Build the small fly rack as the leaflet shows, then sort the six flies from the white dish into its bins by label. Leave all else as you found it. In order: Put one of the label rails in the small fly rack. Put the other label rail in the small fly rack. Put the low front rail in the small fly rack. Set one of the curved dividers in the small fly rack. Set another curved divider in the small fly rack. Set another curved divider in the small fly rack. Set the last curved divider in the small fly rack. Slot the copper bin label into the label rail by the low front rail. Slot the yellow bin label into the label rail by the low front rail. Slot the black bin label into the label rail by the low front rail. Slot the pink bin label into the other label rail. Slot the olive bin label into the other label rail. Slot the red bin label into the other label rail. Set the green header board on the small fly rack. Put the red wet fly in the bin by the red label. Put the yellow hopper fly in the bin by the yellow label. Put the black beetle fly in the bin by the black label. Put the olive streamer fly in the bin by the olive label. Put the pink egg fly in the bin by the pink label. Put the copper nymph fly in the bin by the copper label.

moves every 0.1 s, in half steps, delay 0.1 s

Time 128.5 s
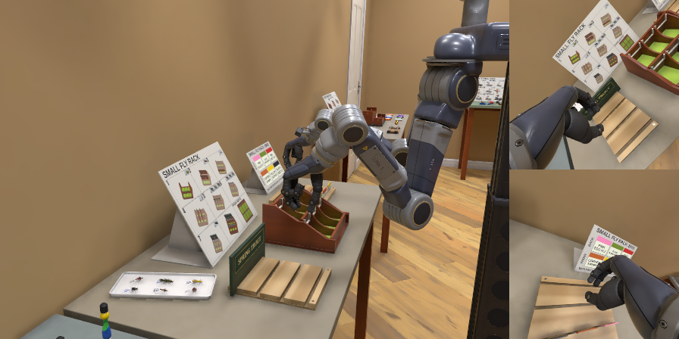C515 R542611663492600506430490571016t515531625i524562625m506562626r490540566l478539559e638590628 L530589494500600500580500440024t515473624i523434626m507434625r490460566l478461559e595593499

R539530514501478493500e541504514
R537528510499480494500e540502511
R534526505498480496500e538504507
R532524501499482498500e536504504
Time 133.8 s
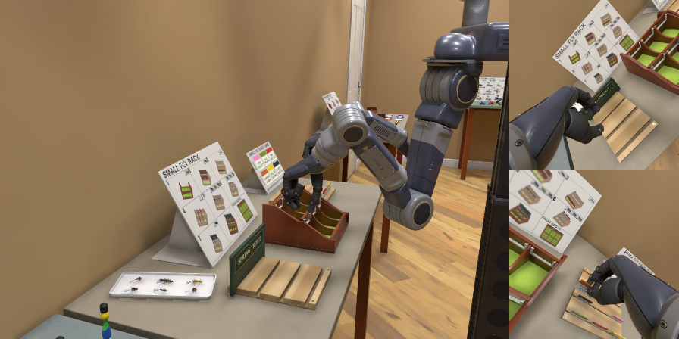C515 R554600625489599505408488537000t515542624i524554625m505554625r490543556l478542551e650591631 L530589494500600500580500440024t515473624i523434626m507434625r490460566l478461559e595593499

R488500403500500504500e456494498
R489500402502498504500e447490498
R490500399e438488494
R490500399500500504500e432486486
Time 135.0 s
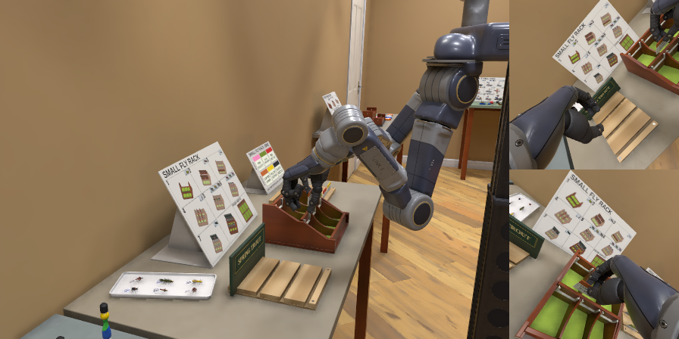C515 R544604560482598507409481536000t515541624i524554625m505554625r490543556l478542551e613582614 L530590494500600500580500440024t515473624i523434626m507434625r490460566l478461559e595593499

R501522497
hold
hold
hold
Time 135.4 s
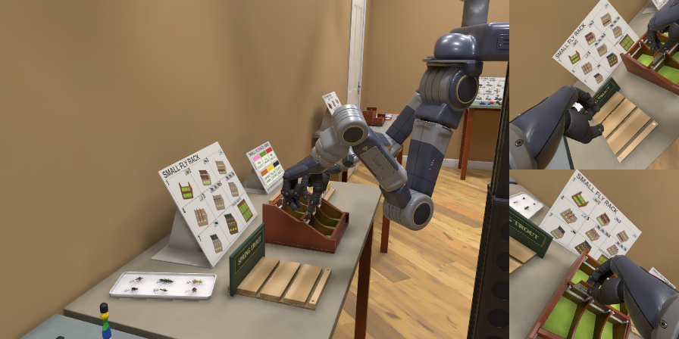C515 R544608559482598507409480536000t515541624i524554625m505554625r490543556l478542551e614582613 L530589494500600500580500440024t515473624i523434626m507434625r490460566l478461559e595593499

hold
R500506500505500504500
R500514500506500508500
R500516500
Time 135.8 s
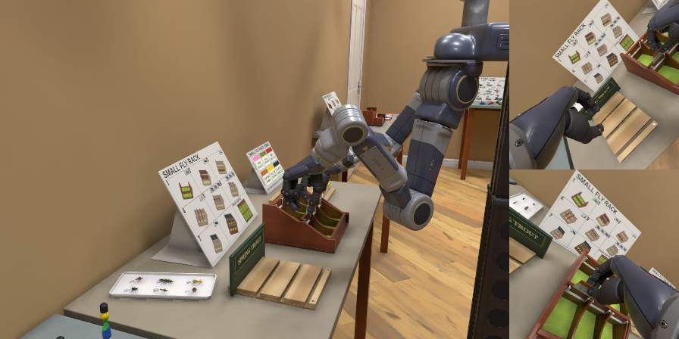C515 R543608559480598508409479536000t515541624i524554625m505554625r490543556l478542551e614582613 L530589494500600500580500440024t515473624i523434626m507434625r490460566l478461559e595593499

R498514501501500502500
R496508502
R495504503
R497502504498500496500
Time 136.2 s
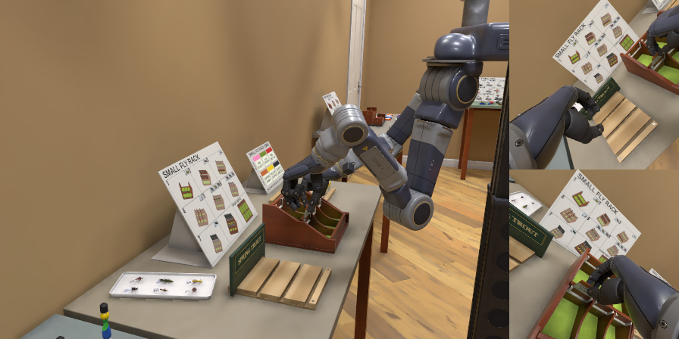C515 R542612559478597510410476536000t515541624i524554625m505554625r490543556l478542551e614583613 L530589494500600500580500440024t515473624i523434626m507434625r490460566l478461559e595593499

R499506503496500493500
R499508503495500491500
R499506503497500490500
R501502502498500492500
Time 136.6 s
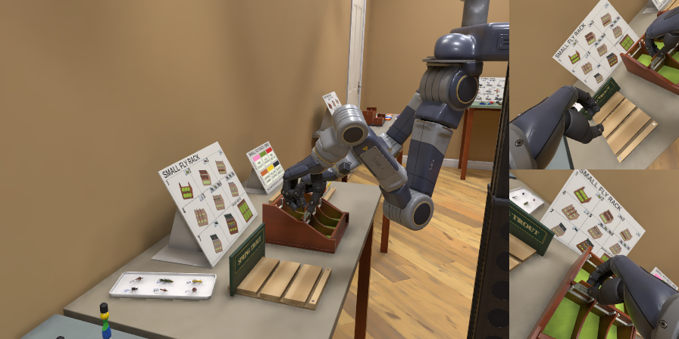C515 R542613559483598508409481536000t515541624i524554625m505554625r490543556l478542551e614583613 L530589494500600500580500440024t515473624i523434626m507434625r490460566l478461559e595593499

hold
hold
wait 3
R504500503
hold
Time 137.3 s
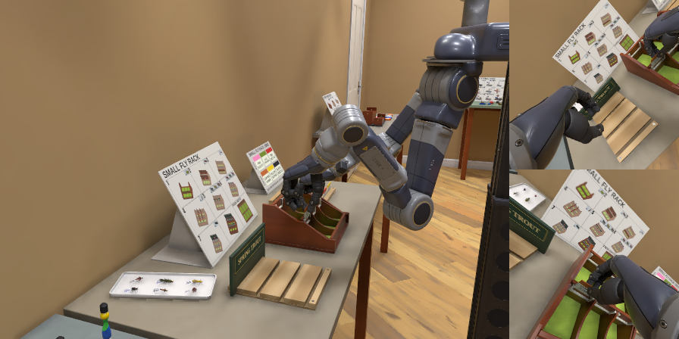C515 R542613559486599507408485536000t515541624i524554625m505554626r490543556l478542551e613582613 L530589494500600500580500440024t515473624i523434626m507434625r490460566l478461559e595593499

hold
hold
R499502503498500496500t501517494m500491495
R496506505496500493500
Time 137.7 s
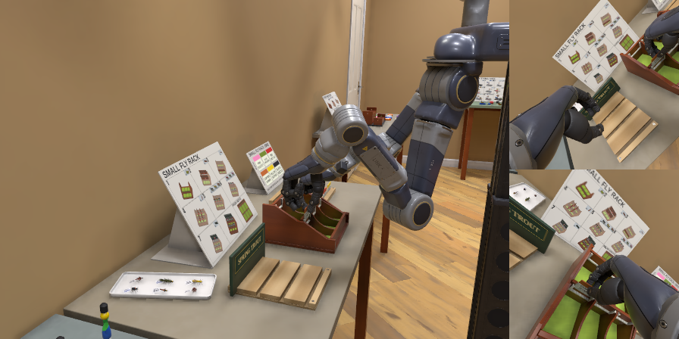C515 R542614560488599507408486536000t515541624i524554625m505554625r490543556l478542551e613582613 L530589494500600500580500440024t515473624i523434626m507434625r490460566l478461559e595593499

R497510504
R501514502
R503514501
R503508501t501513495i498494497m500493496
